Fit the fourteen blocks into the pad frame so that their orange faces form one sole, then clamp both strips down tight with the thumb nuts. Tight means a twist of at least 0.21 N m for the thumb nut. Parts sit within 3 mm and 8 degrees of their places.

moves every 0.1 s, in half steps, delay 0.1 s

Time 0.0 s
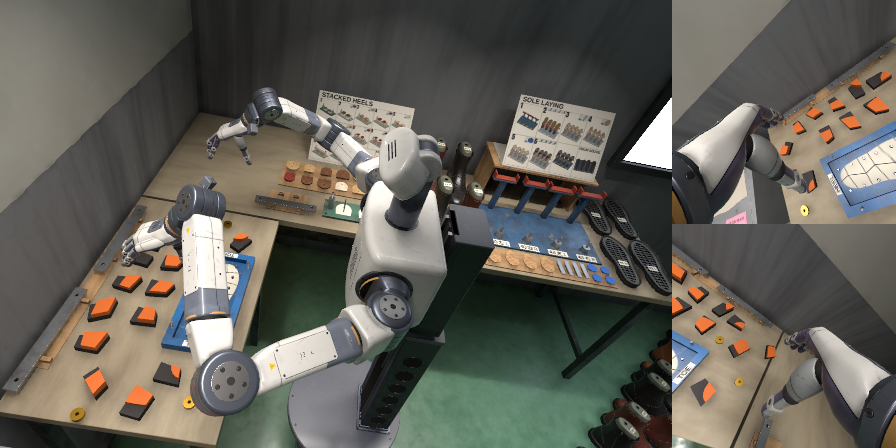C543 R450692514500600500400500508096t515488623i521606624m504606625r487607622l472604602e529687558 L432684401500600500600500491096t515512623i521394624m504394625r487393622l472396602e482668326

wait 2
L501500497 B500500499
L501500493500498500500 B500500497
L502500490 B500500496
L501500488500498500500 B500500495
L502500486500498500500 B500500493
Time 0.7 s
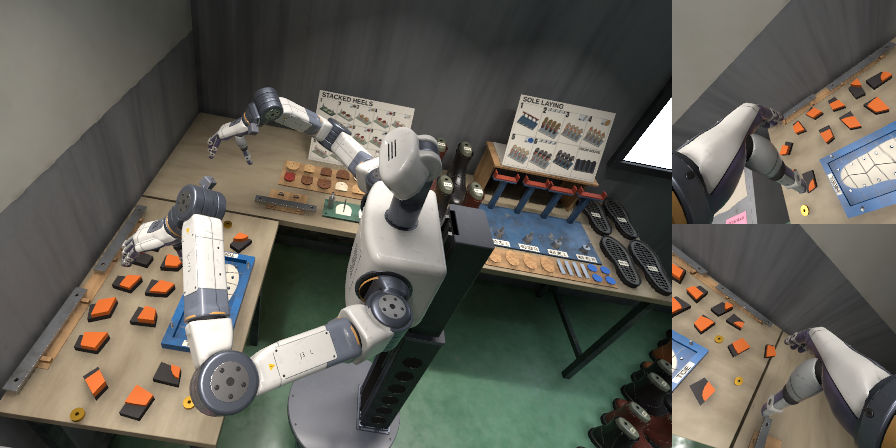C543 R450692516500600500400500509096t515488623i521606624m504606625r487607622l472604602e530687559 L433684401500600500600500491096t515512623i521394624m504394625r487393622l472396602e482668326

L503500483500496500500 B500500492
L504500482500496500500 B500500491
L504500478500496500500 B500500490
L505500475500496500500 B500500488
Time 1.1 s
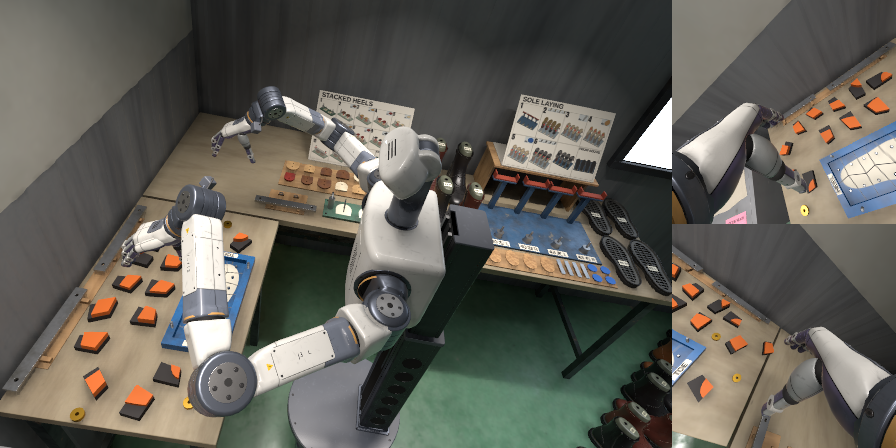C543 R453692519500600500401500511096t515488623i521606624m504606625r487607622l472604602e534687560 L433684401500600500600500491096t515512623i521394624m504394625r487393622l472396602e481668325

L504500473500494500500 B500500487
L505500470500494500500 B500500486
L504500469500494500500 B500500485
L505500466500492500500 B500500484
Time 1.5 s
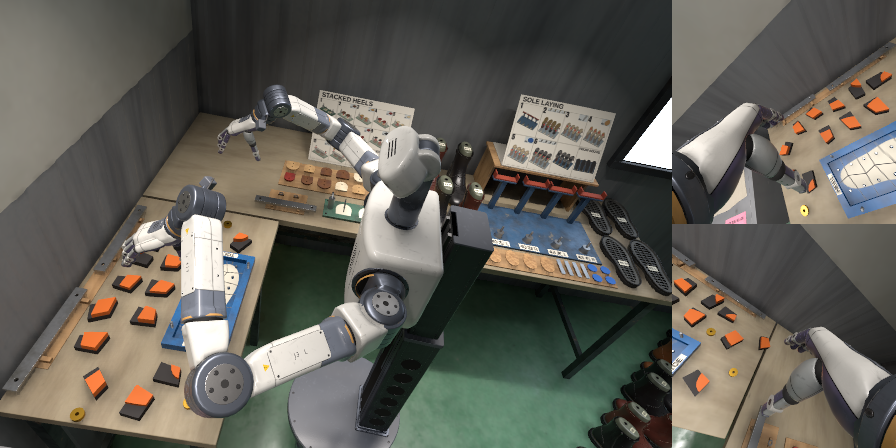C543 R457692524500600500401500515096t515488623i521606624m504606625r487607622l472604602e540687562 L433684401500600500600501491096t515512623i521394624m504394625r487393622l472396602e479669325

L506500463500492500500 B500500483
L507500461500492500500 B500500482
L507500461500492500500 B500500481
L506500459499492498500 B500500480
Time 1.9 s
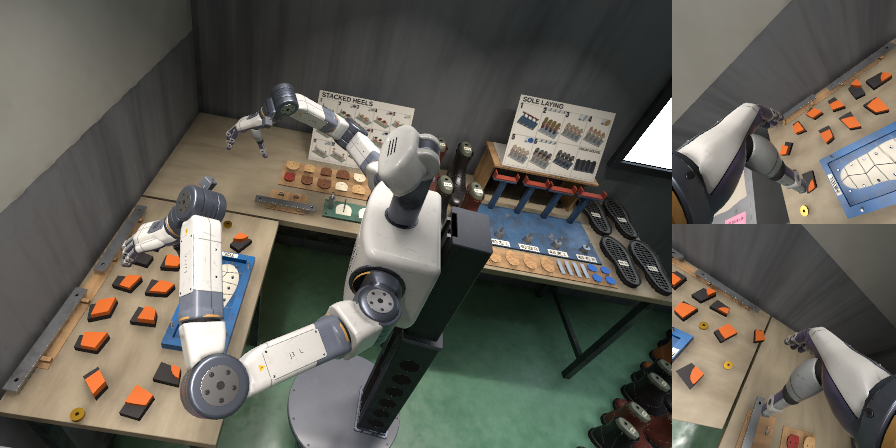C543 R462692530500600500402500521096t515488623i521606624m504606625r487607622l472604602e547687563 L432684401499600501600501492096t515512623i521394624m504394625r487393622l472396602e478670325

L507500456499492498500 B500500479
L508500453500492500500 B500500478
L508500453500490500500 B500500478
L510500453500490500500e527498464 B500500477
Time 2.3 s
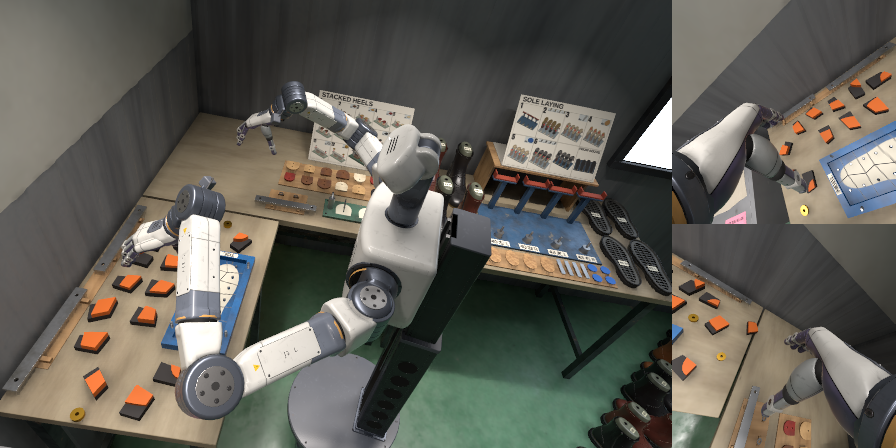C543 R468692536500600500403500526096t515488623i521606624m504606625r487607622l472604602e554687565 L432684401500600501600500491096t515512623i521394624m504394625r487393622l472396602e476670325

L509500451500490500500 B500500477
L509500451500490500500 B500500477
L508500449500490500500 B500500476
L508500449500490500500 B500500476
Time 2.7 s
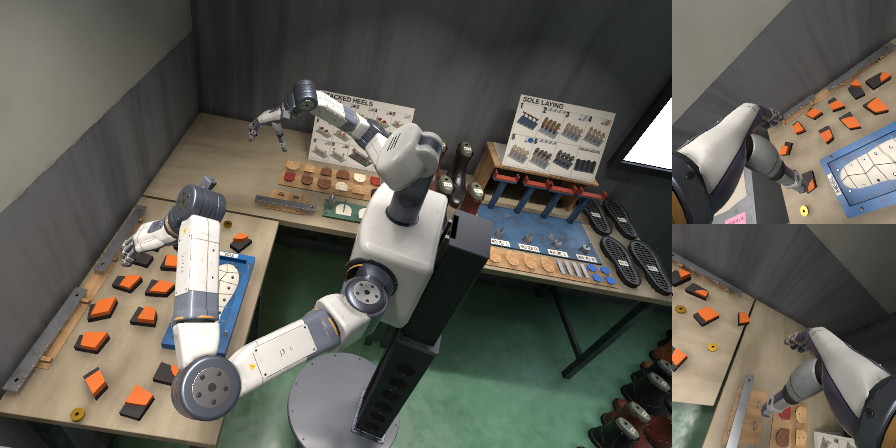C543 R478692544500600500406500534096t515488623i521606624m504606625r487607622l472604602e567686566 L432684401500600501600500491096t515512623i521394624m504394625r487393622l472396602e474671325

L510500448497490499500 B500500475
L510500448497490499500 B500500475
L510500448500490500500 B500500475
L510500448500490500500 B500500476
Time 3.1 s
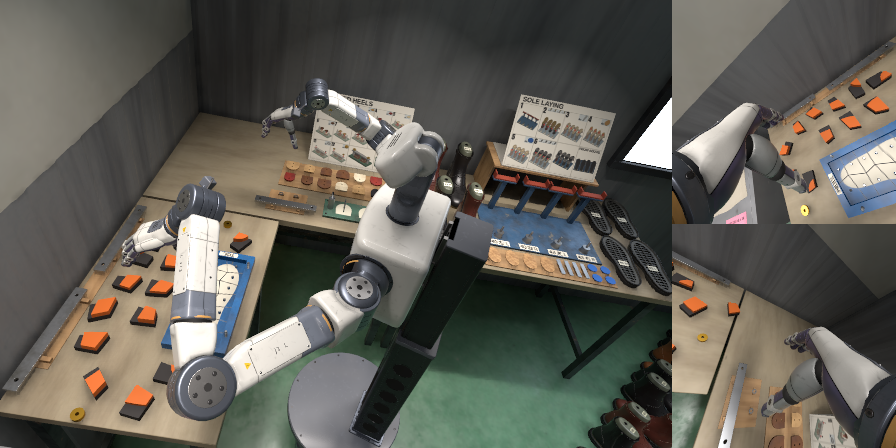C543 R486692551500600500408500540096t515488623i521606624m504606625r487607622l472604602e575686567 L432684402500600500600500491096t515512623i521394624m504394625r487393622l472396602e473671325

L510500448500490500500 B500500476
L509500446500488500500 B500500475
L508500449500488500500 B500500475
L509500451500490500500 B500500475
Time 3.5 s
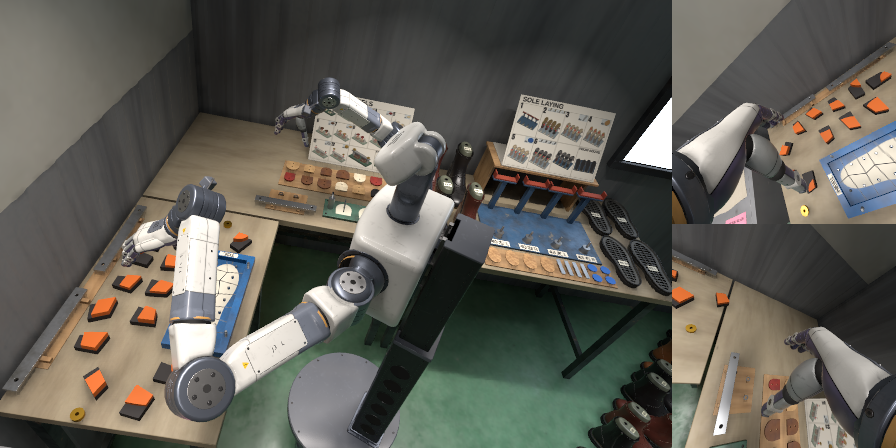C543 R497692558500600500412500547096t515488623i521606624m504606625r487607622l472604602e588686566 L432685401500600500600501491096t515512623i521394624m504394625r487393622l472396602e472672325

L509500451500490500500 B500500476
L508500449500490500500 B500500477
L509500451500490500500 B500500477
L509500451499492498500 B500500477
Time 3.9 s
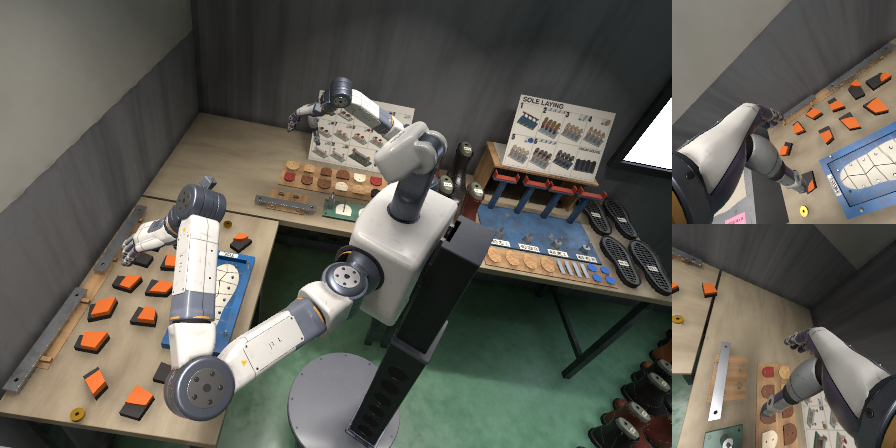C543 R505692563500600500415500553096t515488623i521606624m504606625r487607622l472604602e596686565 L432684402499600501600501491096t515512623i521394624m504394625r487393622l472396602e472673326

L508500453499492498500 B500500478
L507500456500490500500 B500500479
L508500458500490500500 B500500480
L508500458500492500500 B500500480
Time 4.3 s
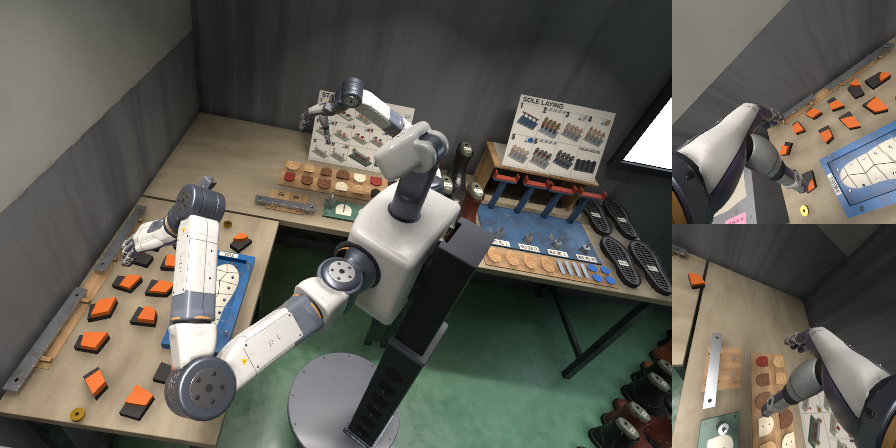C543 R516692568500600500419500559096t515488623i521606624m504606625r487607622l472604602e608686563 L432685402500600501600500491096t515512623i521394624m504394625r487393622l472396602e472673326

L506500459500492500500 B500500481
L505500462500492500500 B500500482
L507500465500494500500 B500500483
L505500466498494501500 B500500484
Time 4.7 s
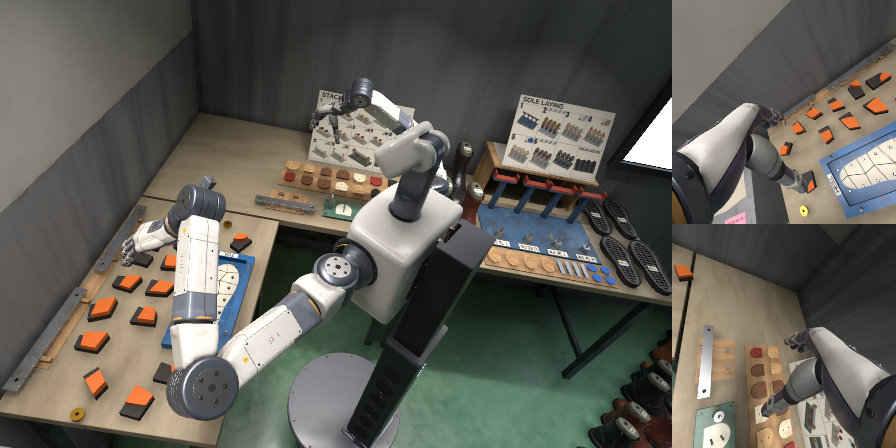C543 R523692571500600500422500563096t515488623i521606624m504606625r487607622l472604602e614686562 L432684402500600501600500491096t515512623i521394624m504394625r487393622l472396602e473673326

L504500469498494501500e519508484 B500500485
L505500470500494500500 B500500486
L504500473500494500500 B500500487
L503498476500494500500 B500500488
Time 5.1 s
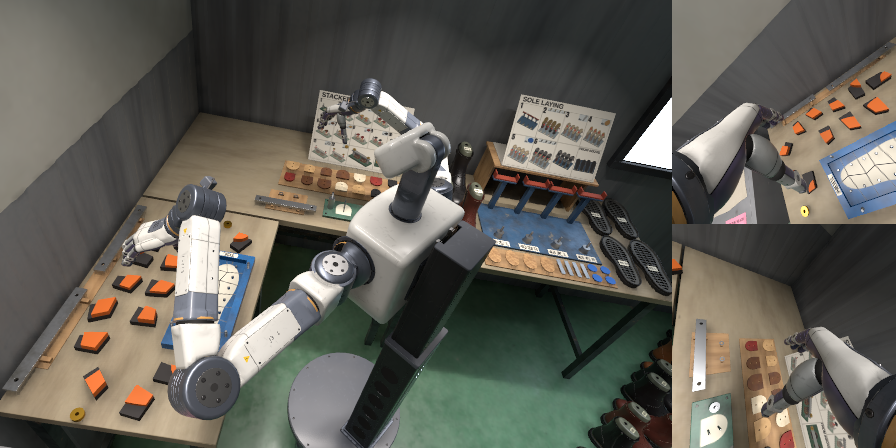C543 R531692573500600500426500567096t515488623i521606624m504606625r487607622l472604602e621687560 L432684402499600500600501491096t515512623i521394624m504394625r487393622l472396602e474675327

L503500479 B500500490
L503500480500496500500 B500500491
L503500483 B500500492
L503500487500498500500 B500500494
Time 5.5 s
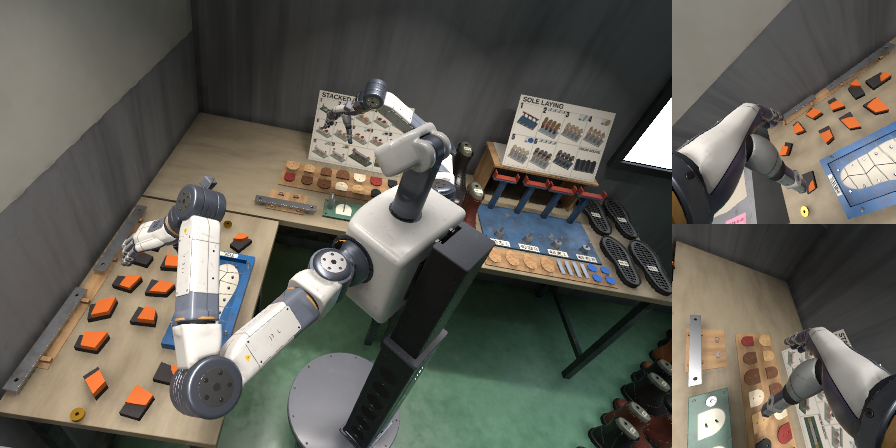C543 R535692574500600500428500569096t515488623i521606624m504606625r487607622l472604602e624687559 L432684402499600500600501491096t515512623i521394624m504394625r487393622l472396602e474675328

L502500490500498500500 B500500495
L500500491 B500500496
L499500494
B500500499
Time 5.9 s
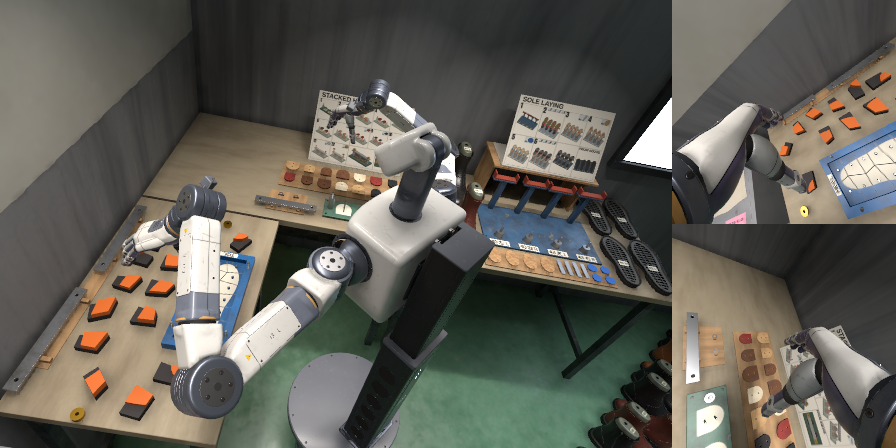C543 R538692575500600500429500570096t515488623i521606624m504606625r487607622l472604602e626687558 L432684402499600500600501491096t515512623i521394624m504394625r487393622l472396602e475675328

hold
L500500500
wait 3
R500494500 L500502500
R500486500e500486500 Le508488494
R500478500e502476499 Le515476490
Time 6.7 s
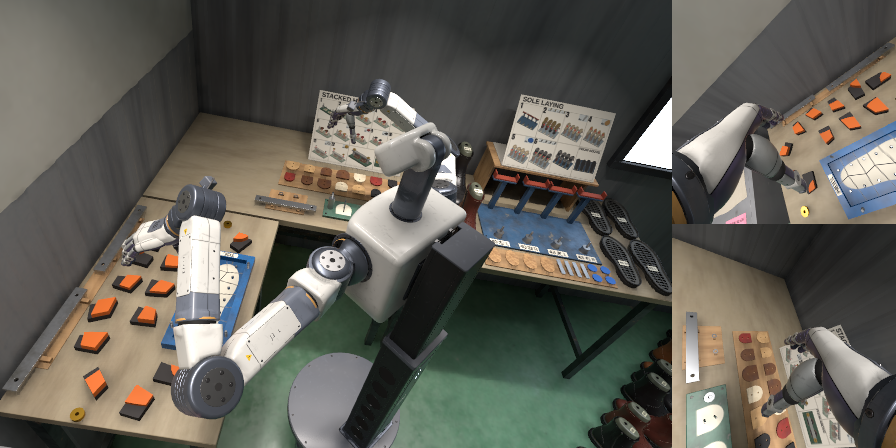C543 R538691575500600500429500570096t515488623i521606624m504606625r487607622l472604602e626686558 L432685402499600500600501491096t515512623i521394624m504394625r487393622l472396602e475675327

R500472500e502470499 Le518468486
R502468499e502466499 Le520466486
R500462500e500462500 Le521462487
R500460500e500460500 Le521458487
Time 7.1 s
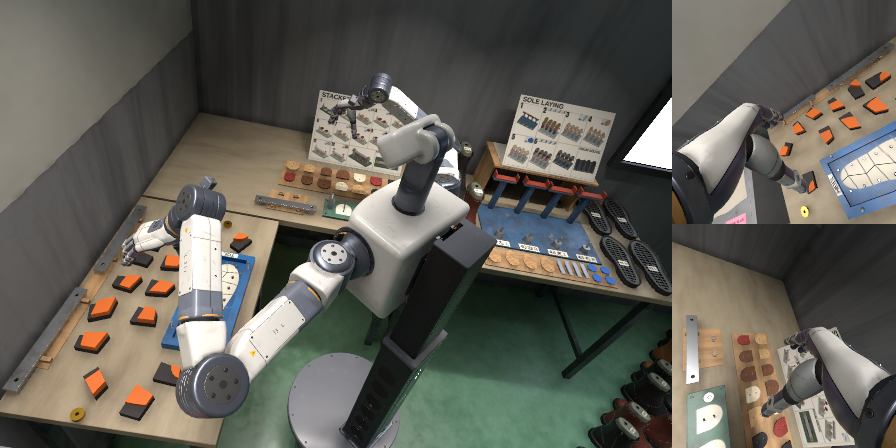C543 R538686575500600500429500570096t515488623i521606624m504606625r487607622l472604602e626681558 L432684402499600500600501490096t515512623i521394624m504394625r487393622l472396602e478669326

R500460500e500458500 Le519458488
R500462500e500460500 Le517458489
R500464500e500462500 Le515462490
R500468500e500468500 Le512466494
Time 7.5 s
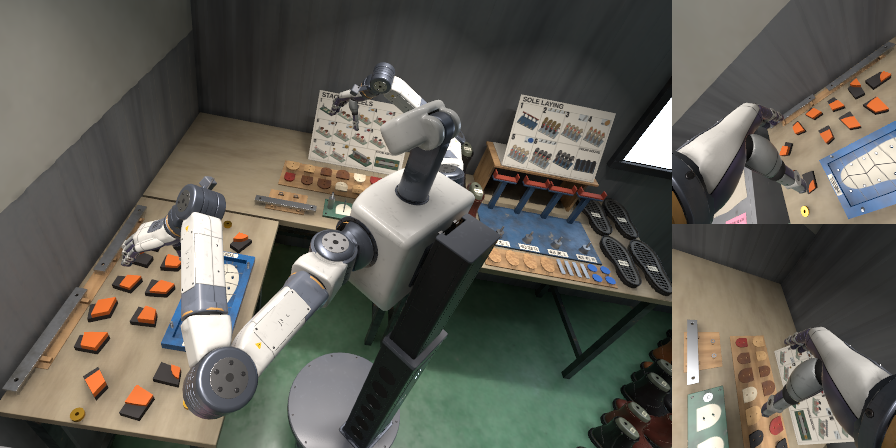C543 R538677575500600500429500570096t515488623i521606624m504606625r487607622l472604602e627670558 L432685402499600500600501491096t515512623i521394624m504394625r487393622l472396602e482659323

R500476500e500476500 L500498500e509474495
R500484500
R500492500e500492500 Le504492498
hold
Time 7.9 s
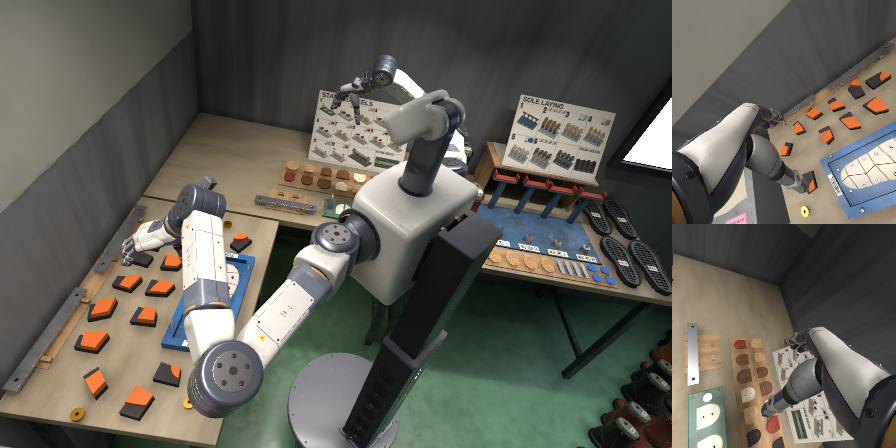C543 R538673575500600500429500570096t515488623i521606624m504606625r487607622l472604602e627667558 L432684402499600500600501491096t515512623i521394624m504394625r487393622l472396602e484655322

hold
L500500500
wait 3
Li501500500r500505501
Lm501500500r500528499l501515506
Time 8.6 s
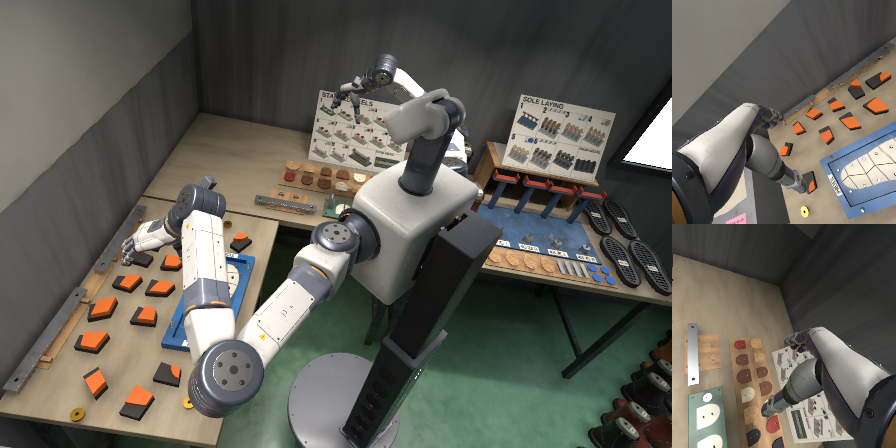C543 R538672575500600500429500570096t515488623i521606624m504606625r487607622l472604602e627667558 L432684402499600500600501491096t515512623i521394624m504394625r487394622l472396602e484655322

Li502500500m502500500r501559478l505546502
Lr502557452l507562477
Lr503531449l505544453
Ll502515461
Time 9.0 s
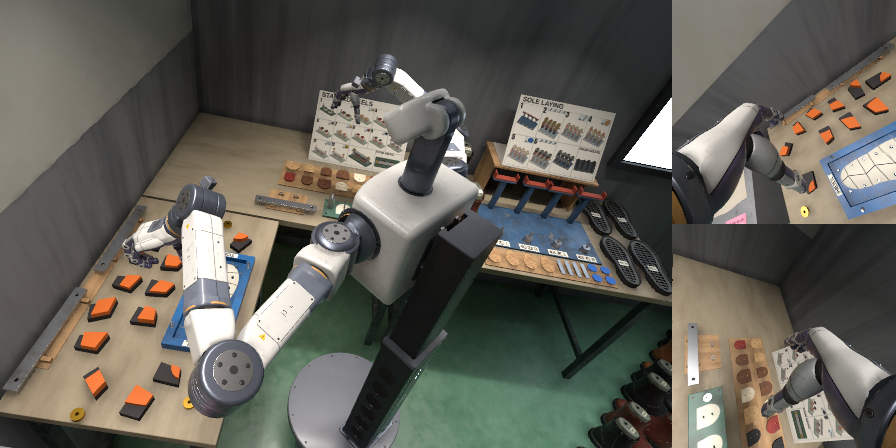C543 R538672575500600500429500570096t515488623i521606624m504606625r487607622l472604602e627667558 L432684402499600500600501491096t515512623i523395624m506394625r490460577l478461580e484655322

Ll500500480
hold
L500502500t500491501i500512501m500509500r500500499l501500497
L498506501t500488501i500515501m500512500
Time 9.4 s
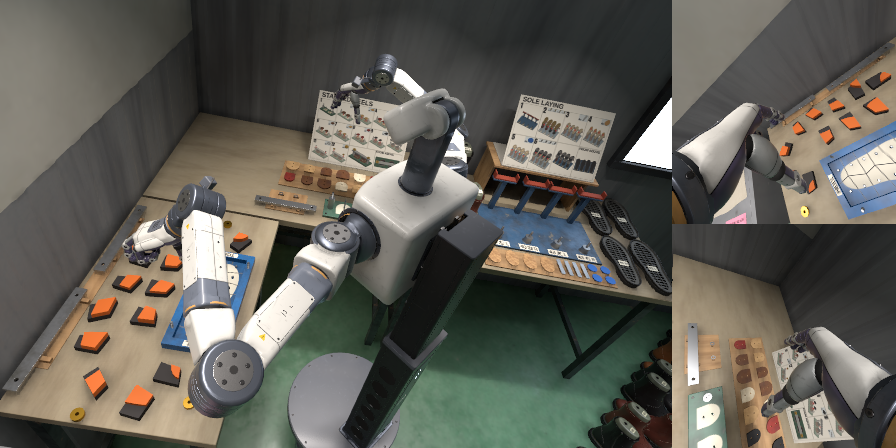C543 R538672575500600500429500570096t515488623i521606624m504606625r487607622l472604602e627667558 L432684402499600500600501491096t515512623i523395625m506394625r490460567l478461561e484655322

L495514503t500486501i501513500m500512500
L491524505t500488500i501511500m500512500
L488536506500498500500t500494500i500505500m500511500
L482548509t500495500i500504500m500505500
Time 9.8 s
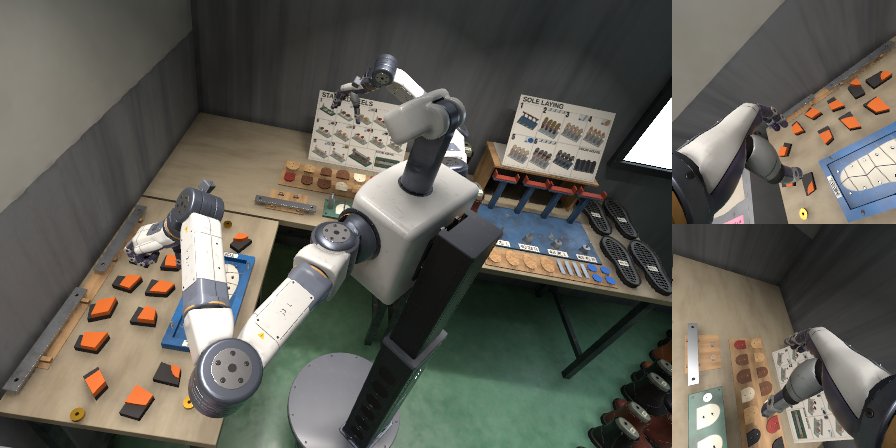C543 R538672575500600500429500570096t515488623i521606624m504606625r487607622l472604602e627667558 L431689403499600500600501491065t515494624i524415625m506413625r490460566l479461560e483654322

L478560509500498500500
L477568512500496500500t501484499i499508500m500506499r500500498l500500499
L473574514t500498500i500502500m500502500r501500500l501500500
L470578515500496500500i500499500
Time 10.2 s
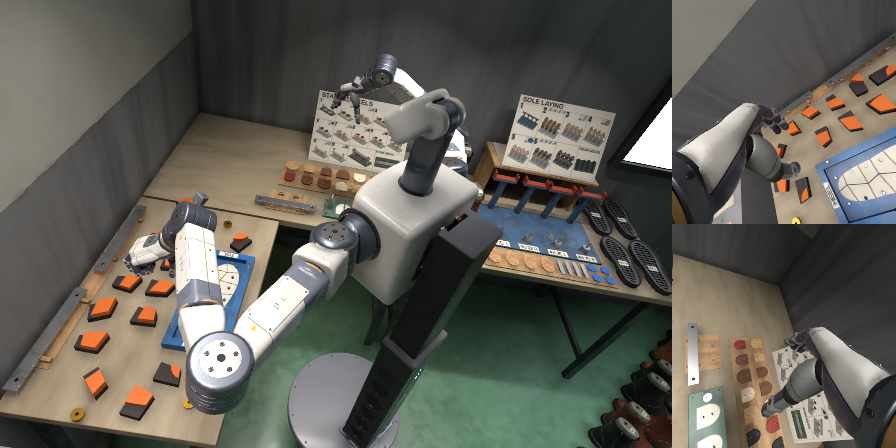C543 R538672575500600500429500570096t515488623i521606624m504606625r487607622l472604602e627667558 L426703405500600500600500493050t516484624i523420625m506418625r490460565l479461559e480653324

L468582516r500500501
L470582515501496502500t500502500i500498500
L471582513
L471580513500498500500
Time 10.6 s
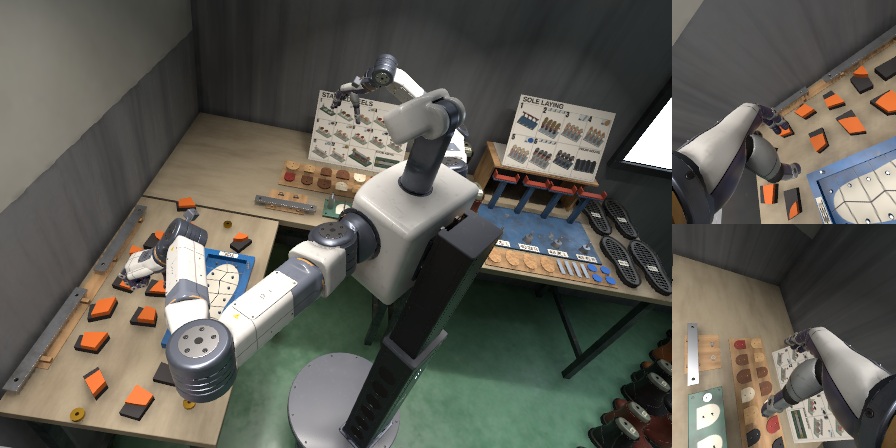C543 R538672575500600500429500570096t515488623i521606624m504606625r487607622l472604602e627667558 L419720408500600500600500495058t515490624i524417625m506417625r490460566l479461560e472654330

L471580513500496500500
L471580514
L473576514
L478568514501498502500
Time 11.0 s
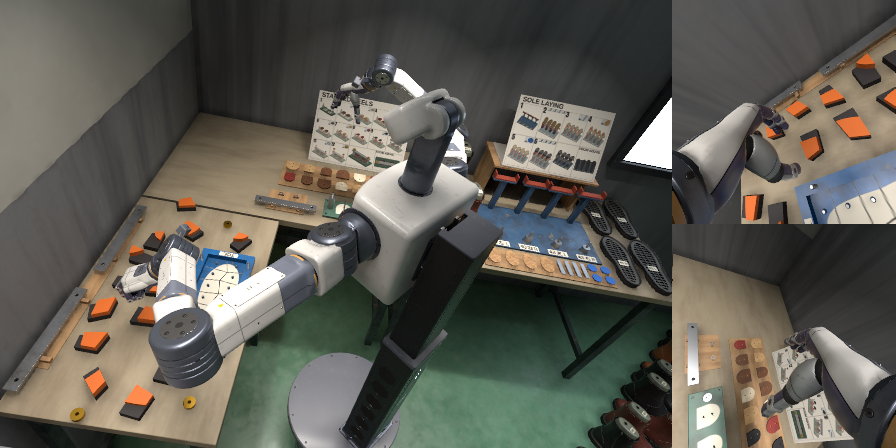C543 R538672575500600500429500570096t515488623i521606624m504606625r487607622l472604602e627667558 L413736411500600500600500497058t515490624i524417625m506417625r490460566l479461560e465658336

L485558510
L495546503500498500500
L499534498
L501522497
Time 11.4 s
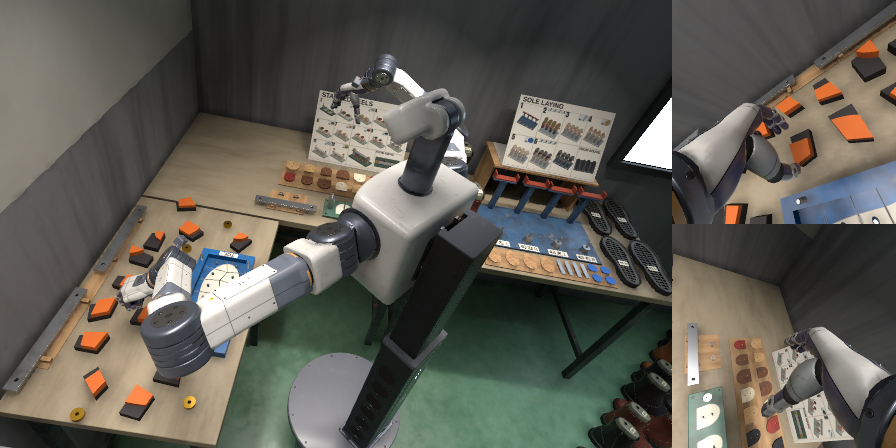C543 R538672575500600500429500570096t515488623i521606624m504606625r487607622l472604602e627667558 L411746412500600500600500498058t515490624i524417625m506417625r490460566l479461560e461661341

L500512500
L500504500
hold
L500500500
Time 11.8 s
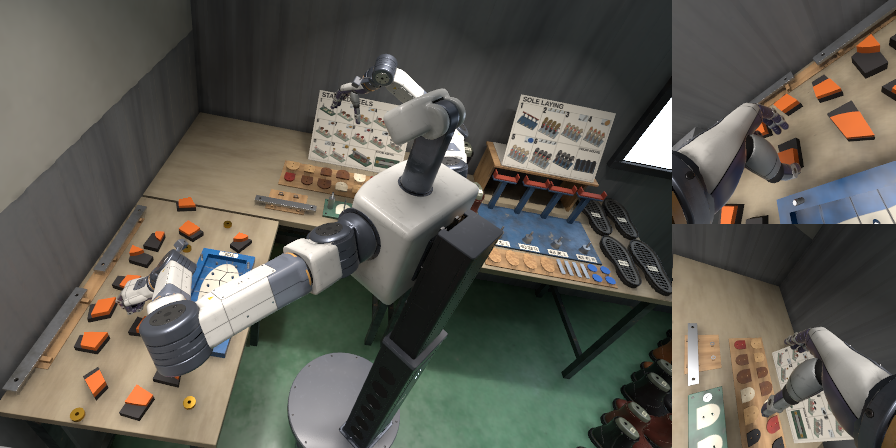C543 R538672575500600500429500570096t515488623i521606624m504606625r487607622l472604602e627667558 L411748412500600500600500498058t515490624i524417625m506417625r490460566l479461560e460661341

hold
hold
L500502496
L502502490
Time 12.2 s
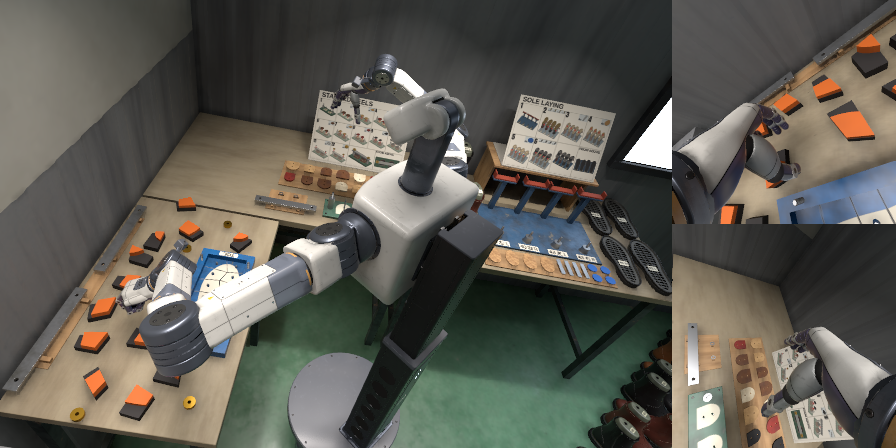C543 R538672575500600500429500570096t515488623i521606624m504606625r487607622l472604602e627667558 L411748412500600500600500498058t515490624i524417625m506417625r490460566l479461560e460661341

L505506479500502500500
L509508469
L510512457500502500500
L510512450500504500500
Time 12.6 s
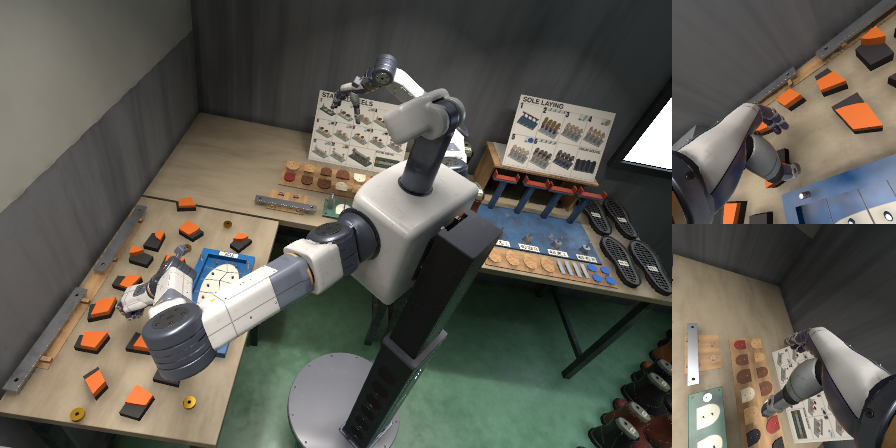C543 R538672575500600500429500570096t515488623i521606624m504606625r487607622l472604602e627667558 L413750406500600500600500497058t515490624i524417625m506417625r490460566l479461560e463659338

L509512451
L507510456500502500500
L505506470500502500500
L504502482
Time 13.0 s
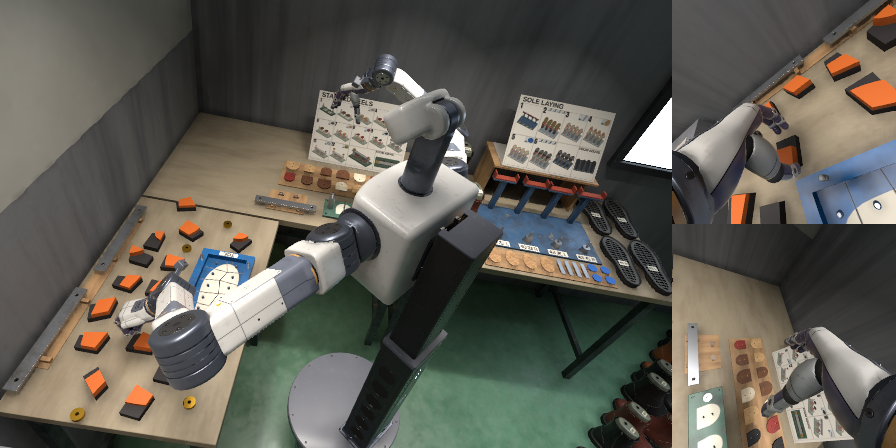C543 R538672575500600500429500570096t515488623i521606624m504606625r487607622l472604602e627667558 L414752397500600500600500495058t515490624i524417625m506417625r490460566l479461560e468656333

L504502491
hold
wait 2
Lt500495500i500505500m501505500
L499500498
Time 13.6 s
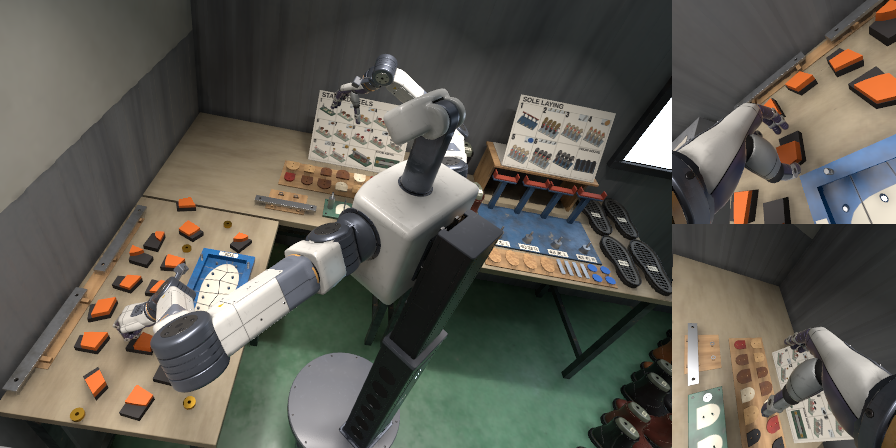C543 R538672575500600500429500570096t515488623i521606624m504606625r487607622l472604602e627667558 L415752395500600500600500495058t515490624i524417625m506417625r490460566l479461560e468655333

L500500496t500499500i500501500m500501500
L501502493t500491499i500504500m500504499r500500499l500500499
L502504490t500498500i500502500m500502500r500499500l499500500
L502506490t501489499i500506499m500506499r500500499l500500499e505502493
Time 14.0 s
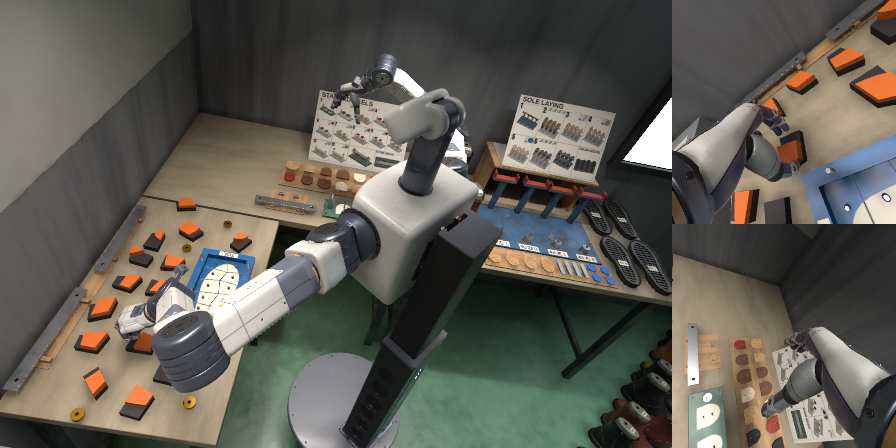C543 R538672575500600500429500570096t515488623i521606624m504606625r487607622l472604602e627667558 L415752395500600500600500495045t515482624i524422625m506422625r490460566l479461559e469655332

L502506490t500503500i500499500m500499500r500500501l500500501
L502506490500502500500
L502508490
L501508493t500502500
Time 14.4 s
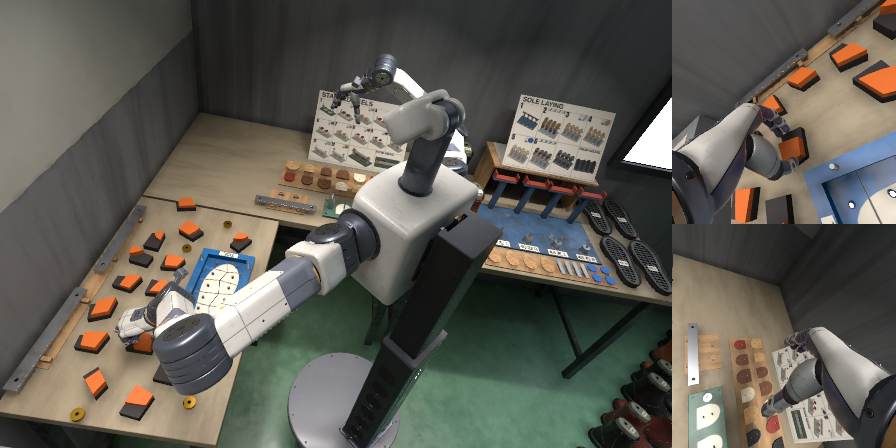C543 R538672575500600500429500570096t515488623i521606624m504606625r487607622l472604602e626667558 L415754392500600500600500494046t515483624i524422625m507422625r490460566l479461560e470655332

L501510497
L501510497
L501512497
L500512500
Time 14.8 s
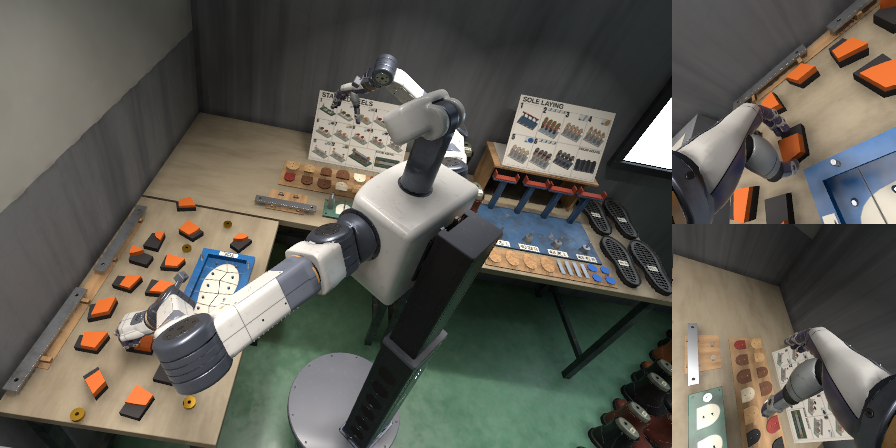C543 R538672575500600500429500570096t515488623i521606624m504606625r487607622l472604602e626667558 L416756391500600500600500494047t515484624i524422625m507422625r490460567l478461560e469655332

L501510502
L500508500
L500506500
hold
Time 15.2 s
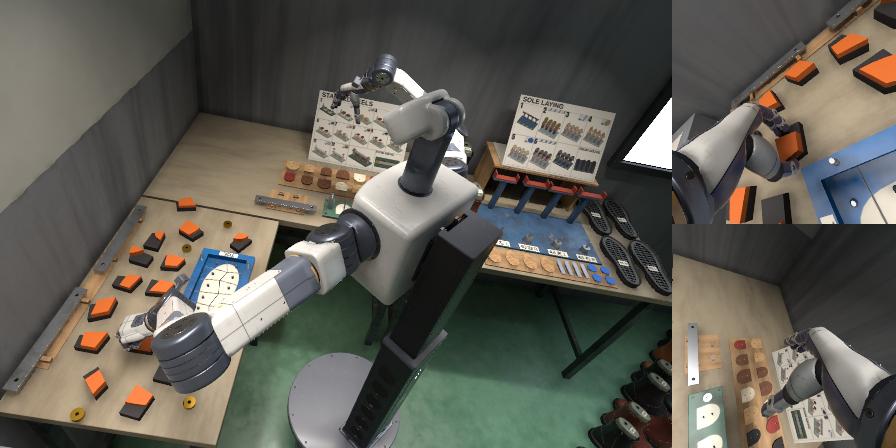C543 R538672575500600500429500570096t515488623i521606624m504606625r487607622l472604602e626667558 L416757392500600500600500494047t515484624i524422625m507422625r490460567l478461560e469656333

hold
Lt500499500i500501500m500501500
Lt500495500i500505500m500504500
L500502500
Lt500496500i500505500m500504500
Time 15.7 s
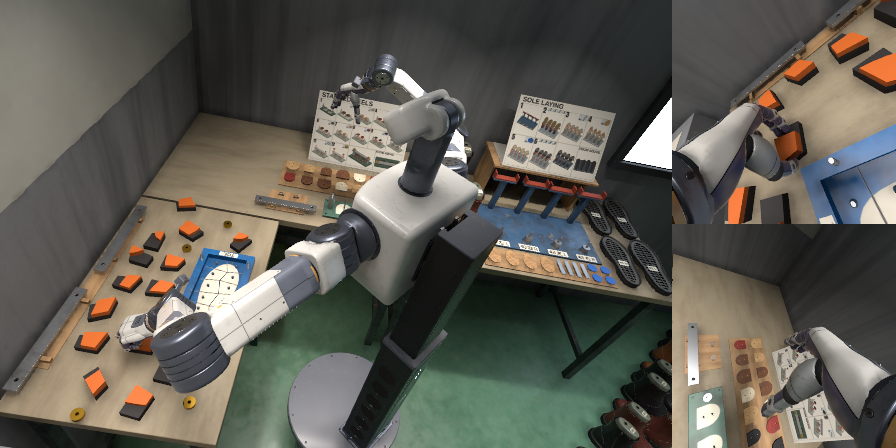C543 R538672575500600500429500570096t515488623i521606624m504606625r487607622l472604602e626667558 L416758392500600500600500494040t515481624i524426625m507425625r490460567l478461560e468656333

Lt500496500i500505500m500504500
Lt500502500i500505500m500504500
Li500505500m500504500
Li500505500m500499500
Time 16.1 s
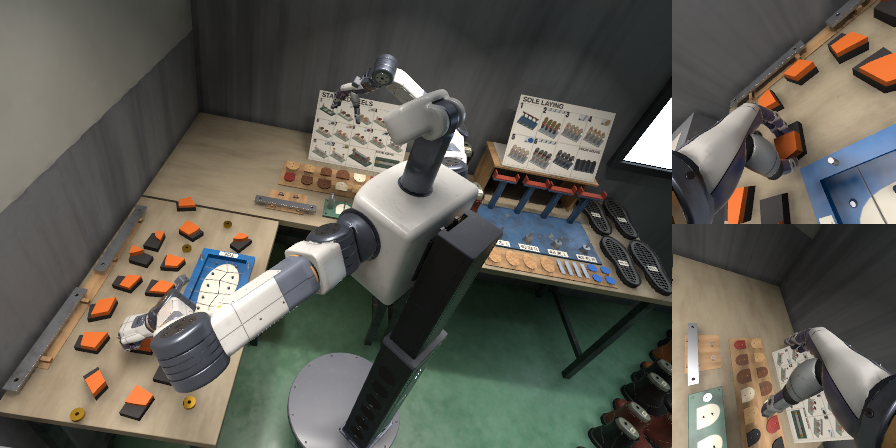C543 R538672575500600500429500570096t515488623i521606624m504606625r487607622l472604602e626667558 L416758392500600500600500494036t515481624i524432626m507429625r490460567l478461560e468656333

Li500506500
L500500500t500497500i500502500m500501500r500500499l500500499
Lt500491499i499503499m500505499r500500498l500500498
Lt501486498i499505498m500507499r500500497l501500497
